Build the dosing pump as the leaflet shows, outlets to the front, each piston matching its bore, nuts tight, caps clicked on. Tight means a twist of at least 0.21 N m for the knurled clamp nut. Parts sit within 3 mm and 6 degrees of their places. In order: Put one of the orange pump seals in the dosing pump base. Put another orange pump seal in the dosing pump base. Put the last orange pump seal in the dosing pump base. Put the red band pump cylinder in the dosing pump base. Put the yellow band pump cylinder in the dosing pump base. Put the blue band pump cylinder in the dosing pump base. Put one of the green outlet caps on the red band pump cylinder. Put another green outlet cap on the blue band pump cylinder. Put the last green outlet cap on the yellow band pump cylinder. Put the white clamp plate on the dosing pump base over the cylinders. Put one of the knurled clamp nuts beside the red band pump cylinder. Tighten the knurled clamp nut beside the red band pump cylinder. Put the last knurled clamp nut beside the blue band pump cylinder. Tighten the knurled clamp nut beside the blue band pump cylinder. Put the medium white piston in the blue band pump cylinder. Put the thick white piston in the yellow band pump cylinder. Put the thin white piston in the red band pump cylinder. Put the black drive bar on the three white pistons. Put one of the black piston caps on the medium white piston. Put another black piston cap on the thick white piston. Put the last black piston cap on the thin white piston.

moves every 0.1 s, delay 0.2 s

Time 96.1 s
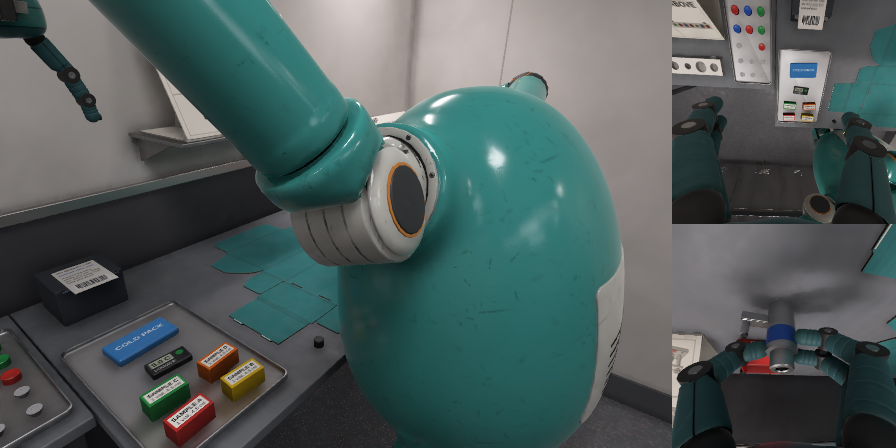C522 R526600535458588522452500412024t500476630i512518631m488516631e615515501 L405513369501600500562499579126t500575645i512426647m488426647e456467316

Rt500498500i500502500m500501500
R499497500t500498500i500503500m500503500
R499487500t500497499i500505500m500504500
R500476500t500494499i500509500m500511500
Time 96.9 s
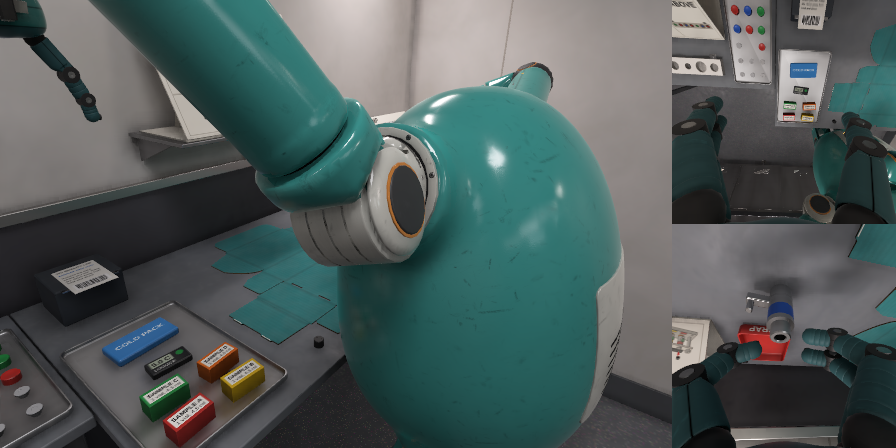C522 R526590534458588522452500412041t500469629i512527631m488527631e616510499 L405513369501600500562499579126t500575645i512426647m488426647e456467315

hold
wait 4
R500501501
hold
hold
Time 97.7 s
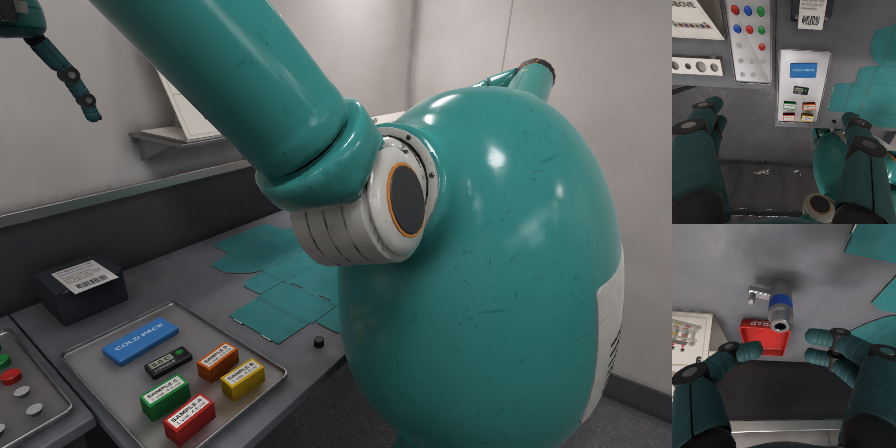C522 R526588535458588522452500412041t500470629i512528631m488529631e616508498 L405513369501600500562499579126t500575645i512426647m488426647e456467315

hold
R500499500501490496500t500499501i500502500m500501500
R501499501501479492500t500499501
R500500501501472489500t500499500
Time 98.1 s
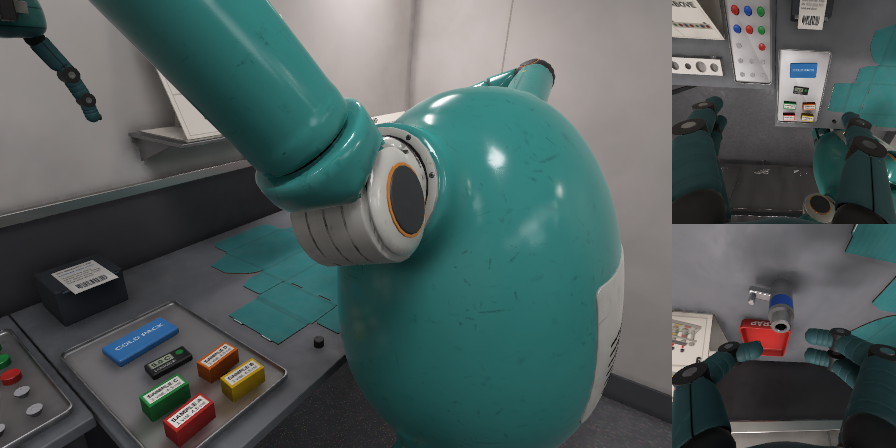C522 R526588535459588522454500411042t500470629i512528631m488529631e616508498 L405513369501600500562499579126t500575645i512426647m488426647e456467315

R499500501502468487500
R499499501503466487500
R499499501502465487500
R499500501502465486500
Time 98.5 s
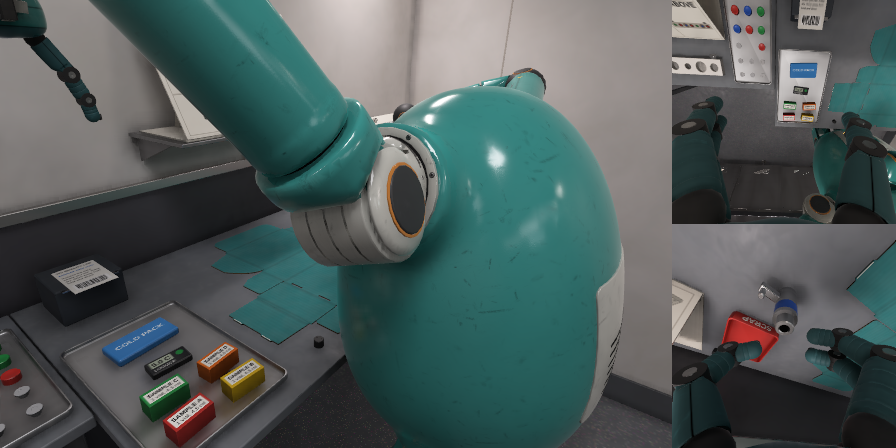C522 R526588535468594509496508400044t500469630i512530631m488529631e613513501 L405513369501600500562499579126t500575645i512426647m488426647e456467315

R499500501503466486500e480515511
R499500501503466486500
R499500500502466487500
R499500500502466489500
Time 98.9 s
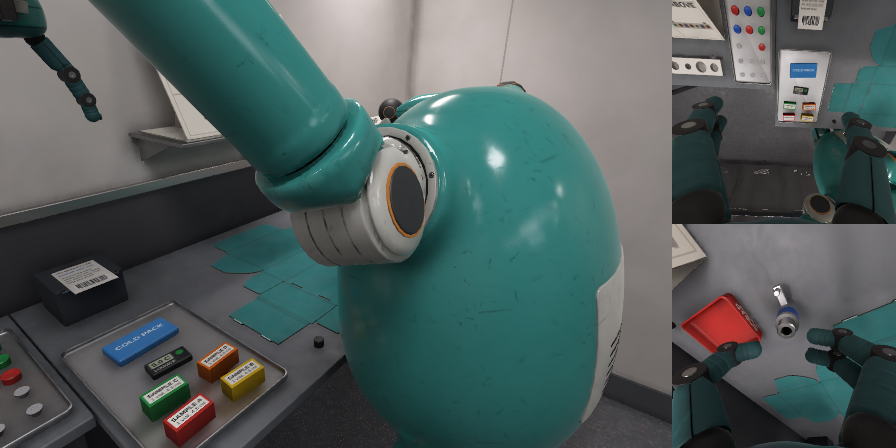C522 R527588535485599500548507412044t500469630i512530631m488529631e606521506 L405513369501600500562499579126t500575645i512426647m488426647e456467315

R500500500502465492500
R500500500501464496500
R501500500500464498500
R501501500500463499500
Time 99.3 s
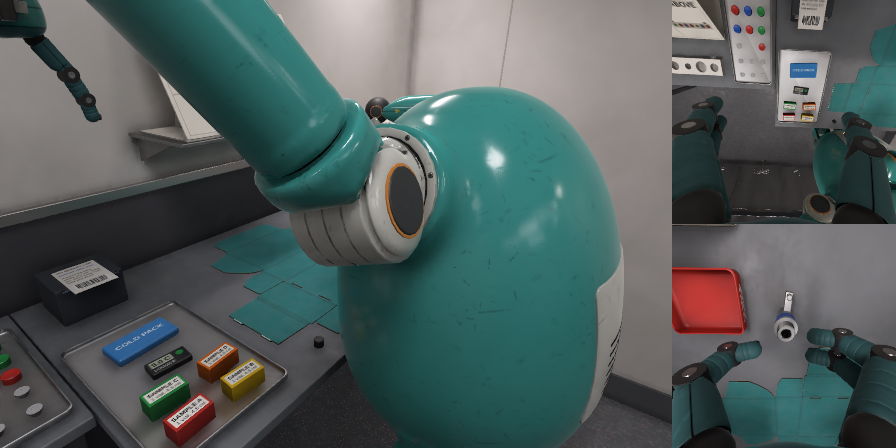C522 R527588535500600500586500449044t500469630i512530631m488529631e598525509 L405513369501600500562499579126t500575645i512426647m488426647e456467315

R500501500500463500500
R500500499499463500500
R501500500499464500500
R501500500500464500500
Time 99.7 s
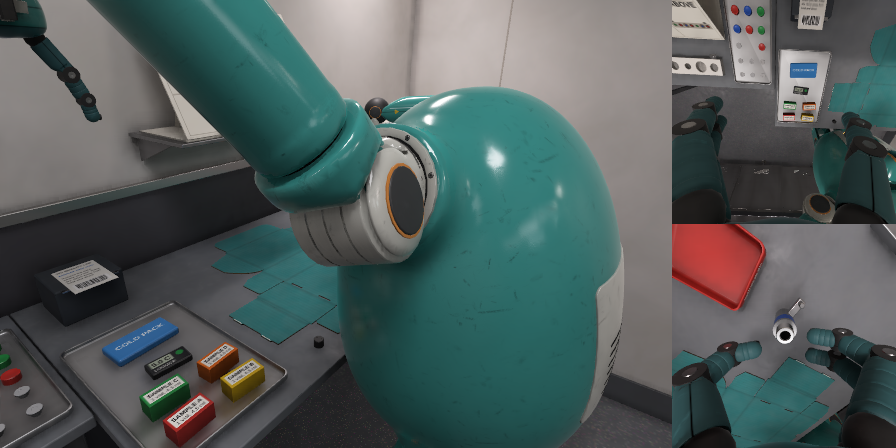C522 R527588535500600500600500501044t500469630i512530631m488529631e597525509 L405513369501600500562499579126t500575645i512426647m488426647e456467315

R501500500500465500500
R500500500499470500500
R500501500499477500500
R500501500500488500500
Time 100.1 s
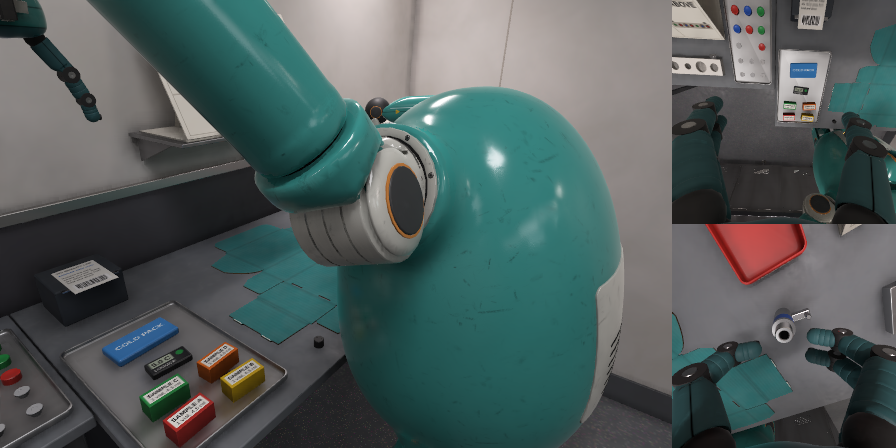C522 R527588535500600500586500552044t500469630i512530631m488529631e598525509 L406513369501600500562499579126t500575645i512426647m488426647e456467315

R500500500500496500500
hold
hold
hold
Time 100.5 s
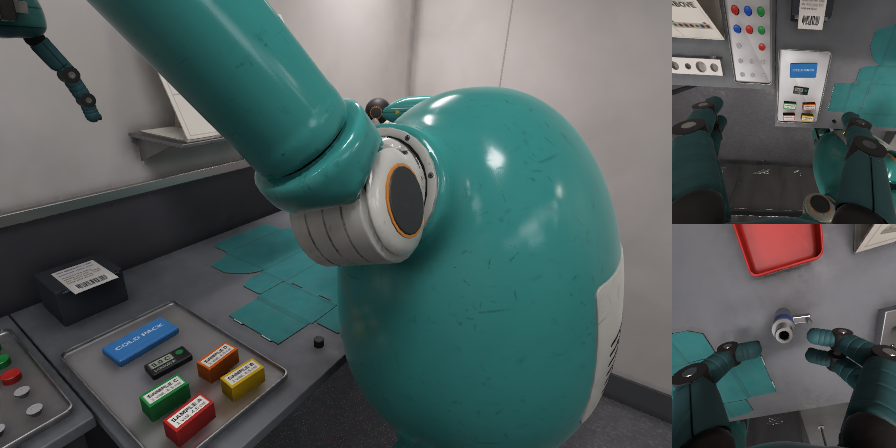C522 R527589535500600500576500565044t500469630i512530631m488529631e598525509 L405513369501600500562499579126t500575645i512426647m488426647e456467315

R500505500500496500500
R500511500500493500500
R501518500500495500500
R501522500500498500500
R500521499
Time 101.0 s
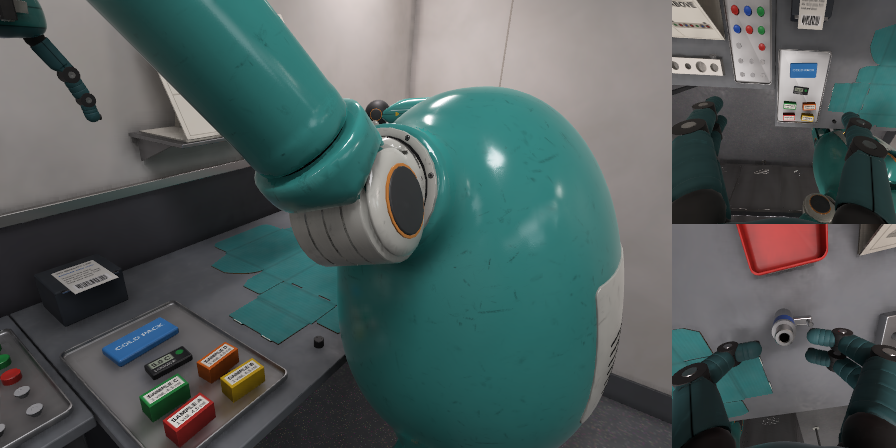C522 R527591535500600500573500569044t500469630i512530631m488529631e598526509 L405513369501600500562499579126t500575645i512426647m488426647e456467315

R500517500t500505500i500496500m500495500
R500511500t500506500i500495500
Ri500495500m500494500
Rt500503500i500495500m500494500
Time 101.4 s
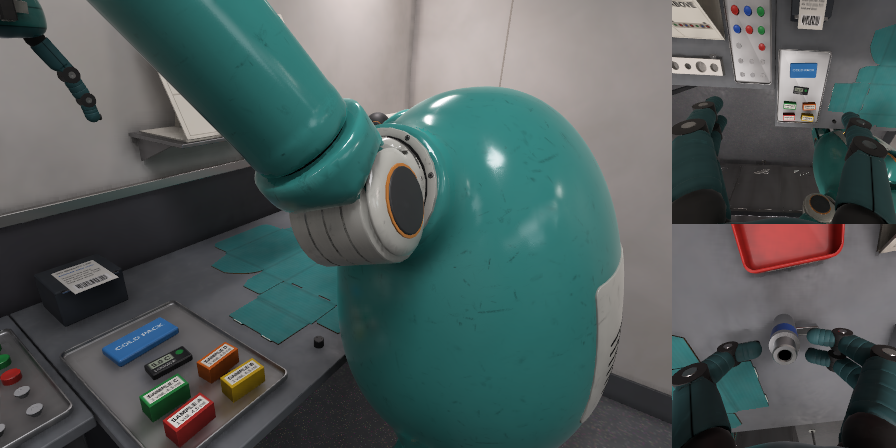C522 R527599535500600500572500570043t500470630i512530631m488529631e597530509 L405513369501600500562499579126t500575645i512426647m488426647e456467315

R500500500t500502500i500495500m500494500
Rt500502500i500495500m500494500
Rt500503500i500495500m500494500
Rt500503500i500495500m500499500
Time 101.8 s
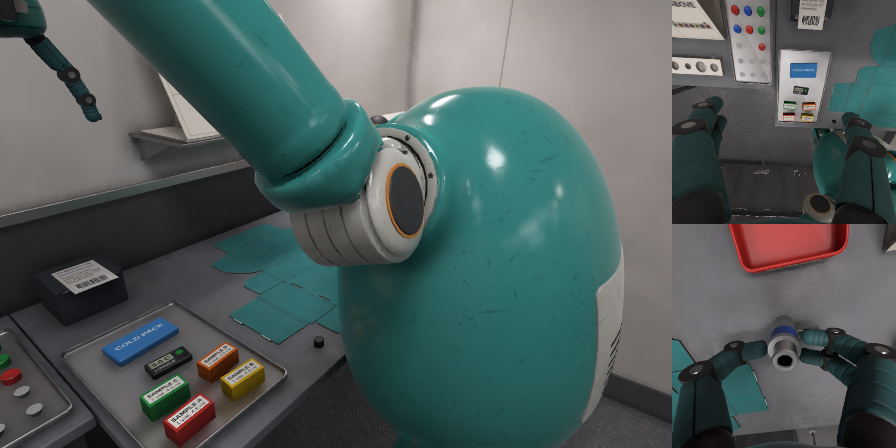C522 R527601535500600500572500570031t500475630i512523631m488522631e597530509 L406513369501600500562499579126t500575645i512426647m488426647e456467315

Rt500499500i500495500m500500499
Rt500504497i500497498m500495497
Rt500508495i500494496m500491495
R499498500t500508496m500492497
R499489499t500508496i500494497m500492497
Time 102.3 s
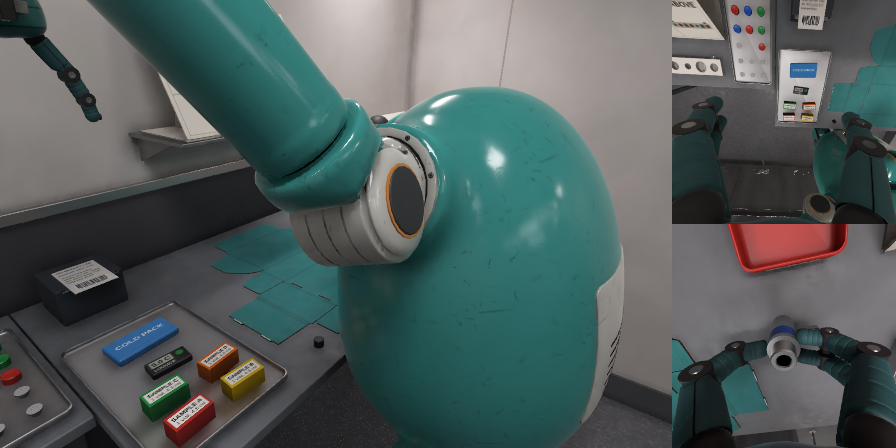C522 R527601535500600500572500570026t500476630i512519631m488519631e597530509 L406513369501600500562499579126t500575645i512426647m488426647e456467315

R499479499
R498473497500502500500t500510496i500493497m500491496
R496473495500506500500t500511495i500491496m500490495e499487500
R493473491501517500500i500491495m500489494
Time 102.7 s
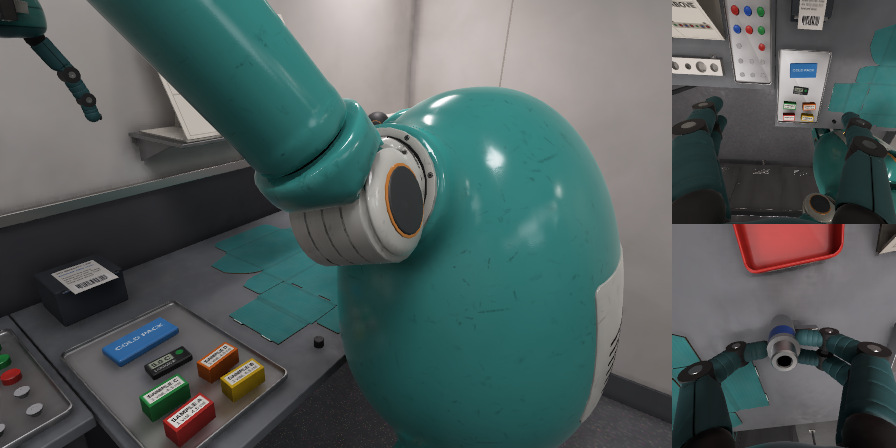C522 R527597534500600500572500570024t500477629i512519630m488518631e598529509 L405513369501600500562499579126t500575645i512426647m488426647e456467315

R491473488501527500500t500513494i500488495m500487494
R489474484500532500500
R487473482500534500500
R486473482500534500500
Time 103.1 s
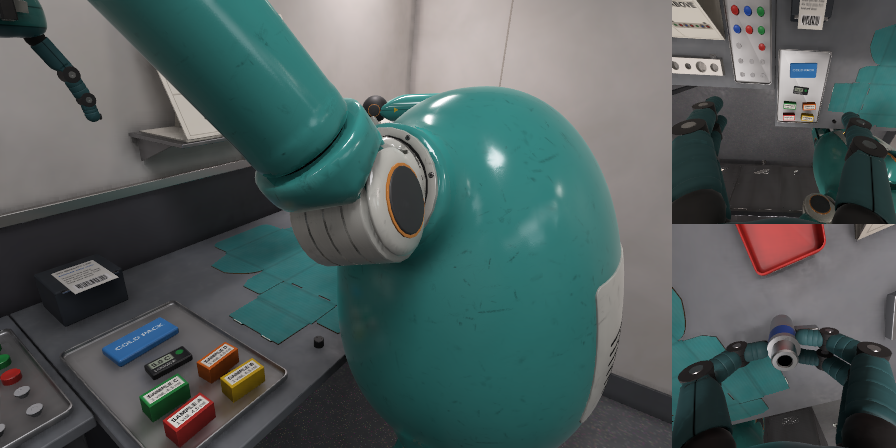C522 R524585531500600501586500551024t500477629i512519631m488518631e597524510 L406513369501600500562499579126t500575645i512426647m488426647e456467315

R486473482501534500500
R486474481501534500500
R486474481500535501500
R486474482500535501500
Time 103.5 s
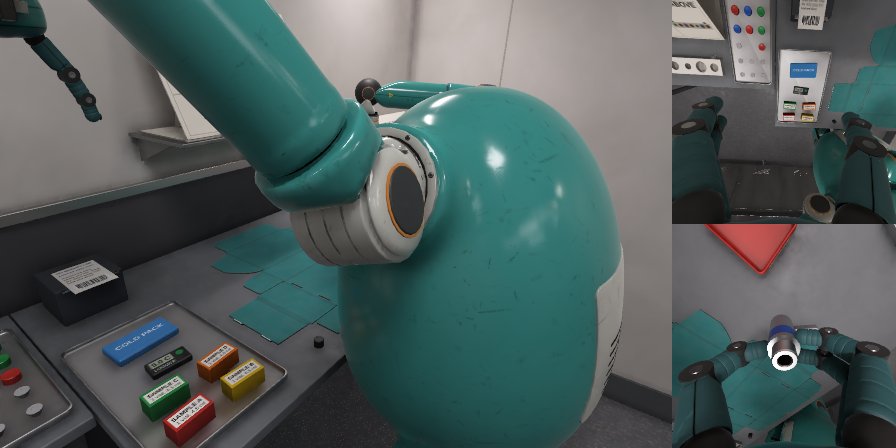C522 R519574523500600500600500503024t500477629i512518631m488518632e592522511 L405513369501600500562499579126t500575645i512426647m488426647e456467315

R487474483500533500500
R489479485500527500500
R492484489501520500500
R496491494500511500500
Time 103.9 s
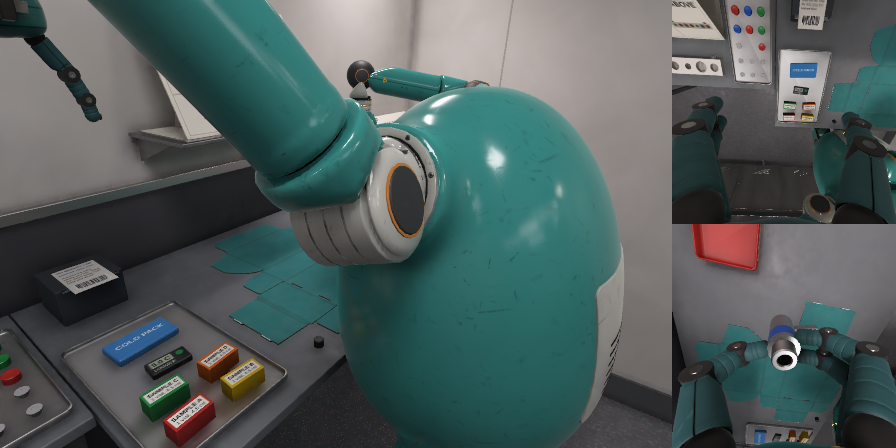C522 R513563515500600500589500454024t500477629i512518631m488518632e586520512 L406513369501600500562499579126t500575645i512426647m488426647e456467315

hold
hold
hold
B499498500
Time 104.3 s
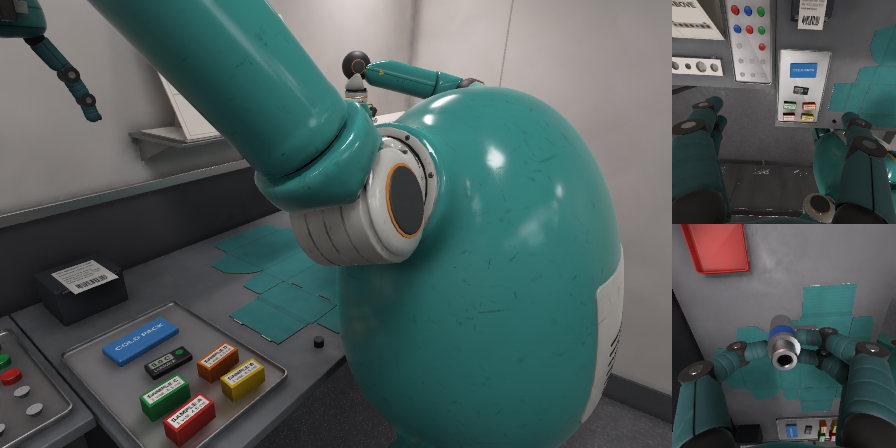C522 R511559512500600500578500438024t500477629i512518631m488518632e583519512 L405513369501600500562499579126t500575645i512426647m488426647e456467315

B498496500
B498493500
B497490500
B495487500
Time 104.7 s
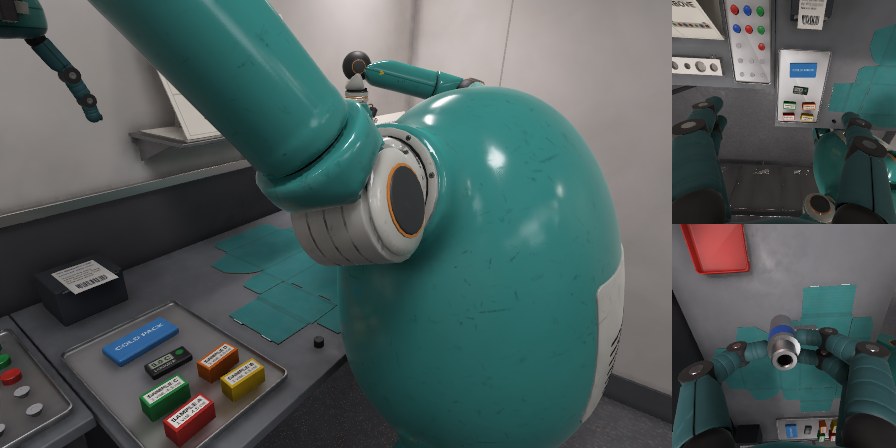C522 R511559512500600500578500438024t500477629i512518631m488518632e584519512 L406513369501600500562499579126t500575645i512426647m488426647e457467316

B494485500
B494482500
B493479500
B492477500
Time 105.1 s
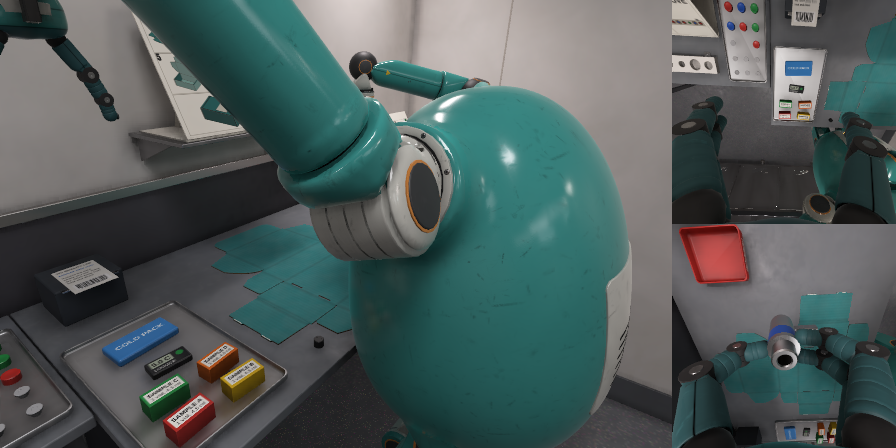C522 R516559515500600500578500438024t500477629i512518631m488518632e589519515 L411513372501600500562499579126t500575645i512426647m488426647e461467319

B491475500
B490473500
B489471500
B489469500
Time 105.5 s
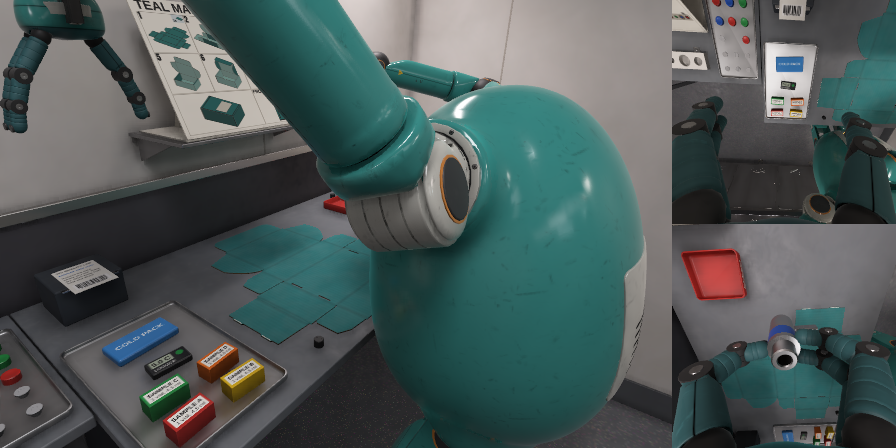C522 R525559521500600500578500438024t500477629i512518631m488518632e598519521 L420513378501600500562499579126t500575645i512426647m488426647e470467324

B488467500
B487465500
B487464500
B487463500
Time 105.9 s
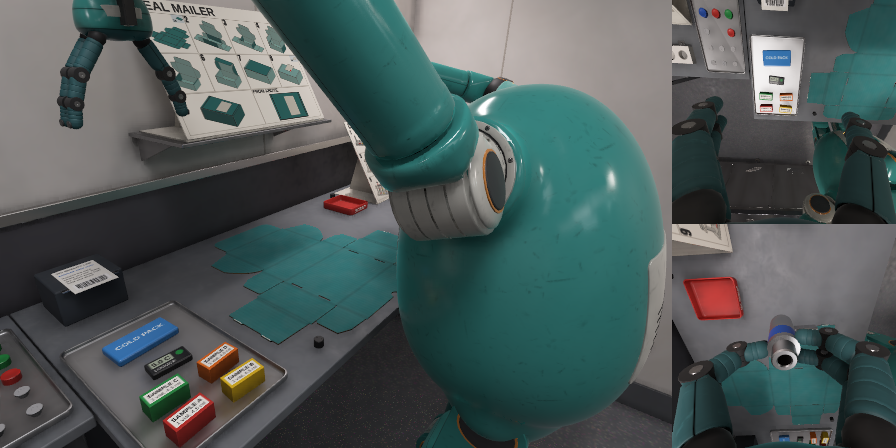C522 R537559529500600500578500438024t500477629i512518631m488518632e610519528 L432513385501600500562499579126t500575645i512426647m488426647e482467332

B487462499
B486461499
B486461500
B486460500
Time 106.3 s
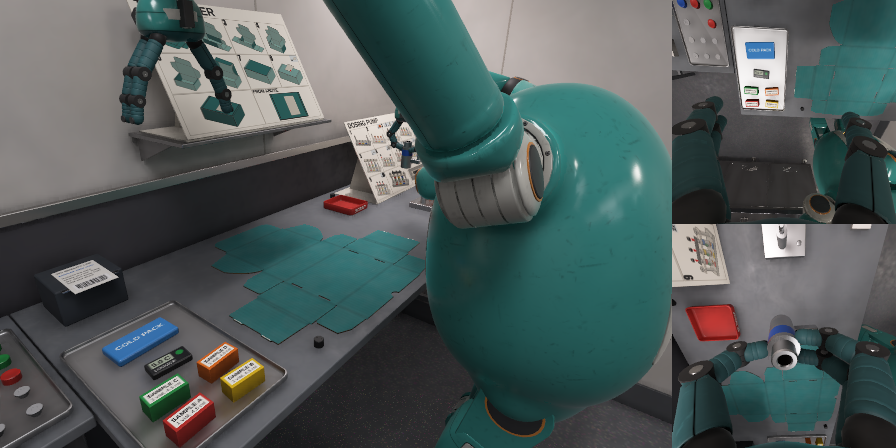C522 R552559538500600500578500438024t500477629i512518631m488518632e625519538 L446513394501600500562499578126t500575645i512426647m488426647e497467341

B486460500
Rt500513495i500488493m500487493 B485460500
B485461500
B486461500
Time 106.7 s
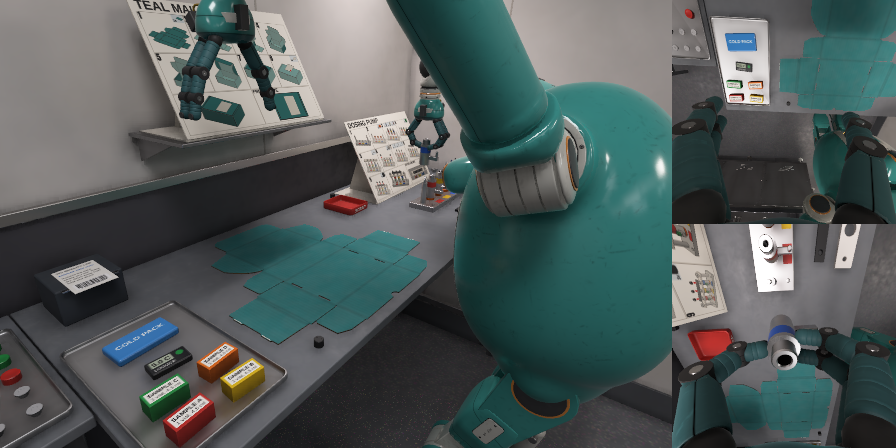C522 R566559546500600500578500438024t500477629i512518631m488518632e640519547 L460513403501600500562499578126t500575645i512426647m488426647e512467351

B487462500
B487463500
B487464500
B487465500
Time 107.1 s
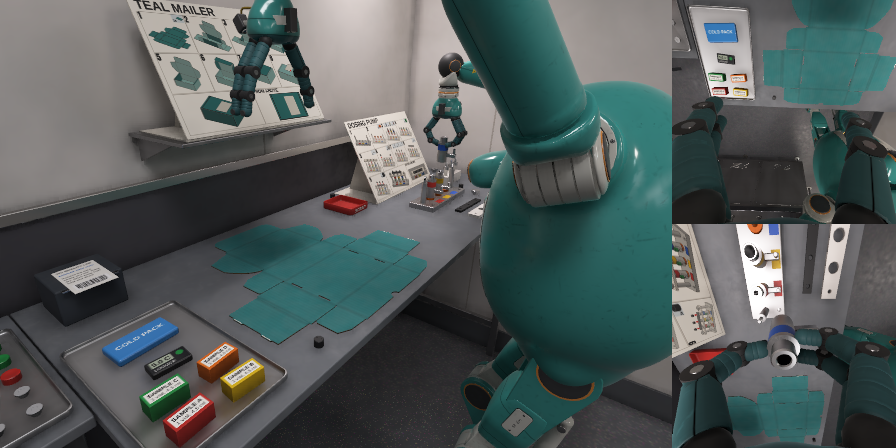C522 R583559557500600500578500438024t500477630i512518631m488518632e656519557 L477513414501600500562499578126t500575645i512426647m488426647e528467360

B488467500
B489469500
B489470500
B490472500
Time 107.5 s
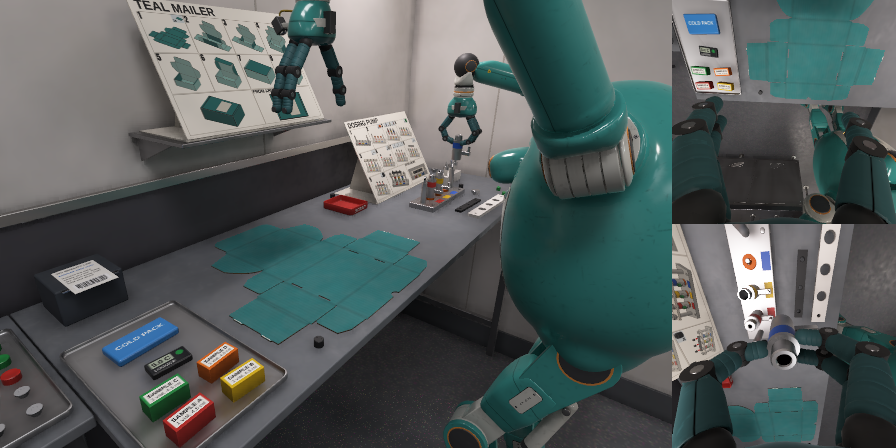C522 R597559565500600500578500438024t500477630i512518631m488518632e669519565 L491513422500600500562499578126t500575645i512426647m488426647e541467369

B491474500
B492477500
B492479500
B493482500
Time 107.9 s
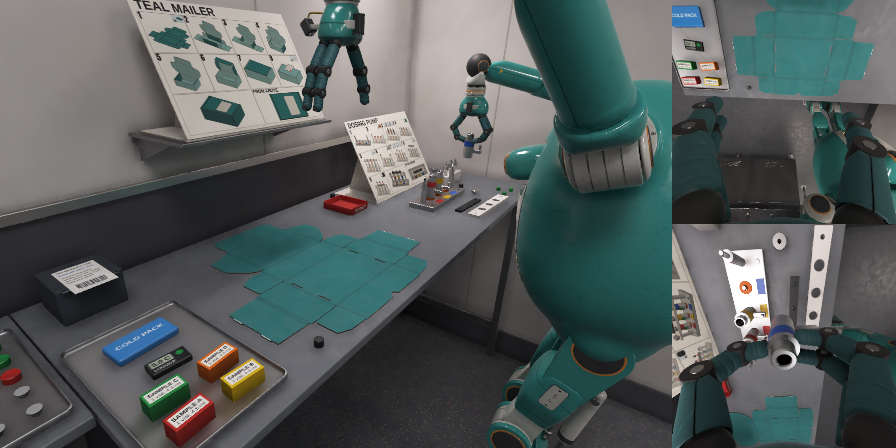C522 R607559572500600500578500438024t500477630i512518631m488518632e680519572 L501513429501600500562499578126t500575645i512426647m488426647e553467376

B494484500
B495487499
B497490499
B498492500
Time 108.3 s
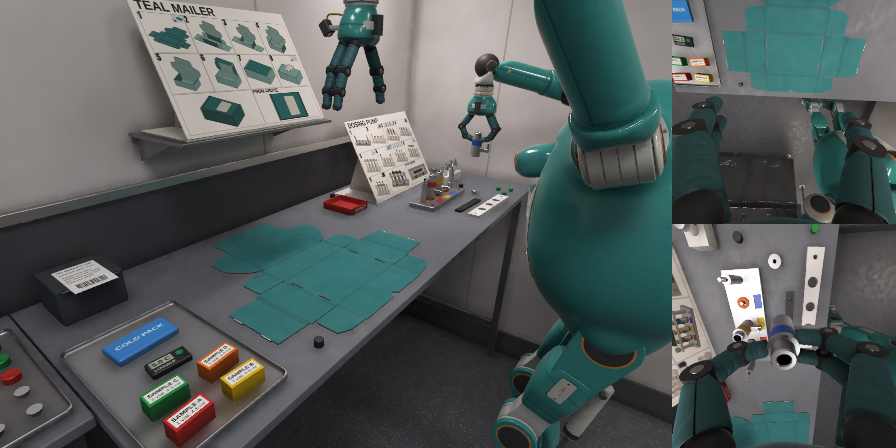C522 R615559577500600500578500438024t500477630i512518631m488518632e688519577 L510513434500600500562499578126t500575645i512426647m488426647e560467380

B498495501
hold
hold
R499498499
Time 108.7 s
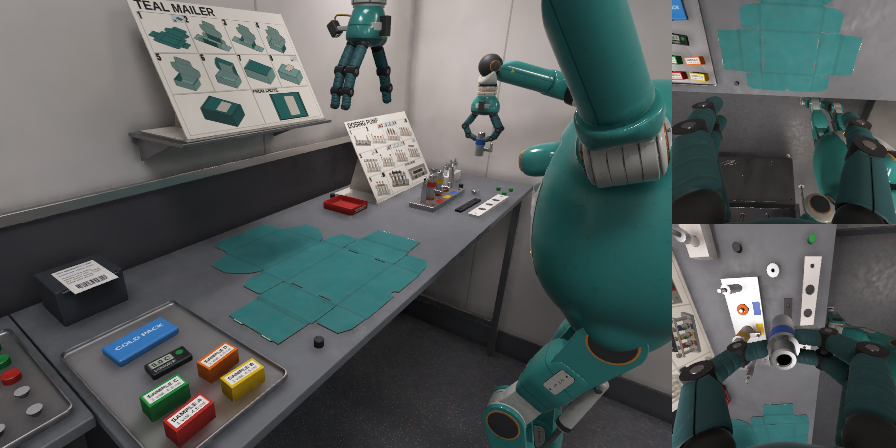C522 R618559579500600500578500438024t500477630i512518631m488518632e691519579 L513513436501600500562499578126t500575645i512426647m488426647e563467382

hold
hold
hold
hold
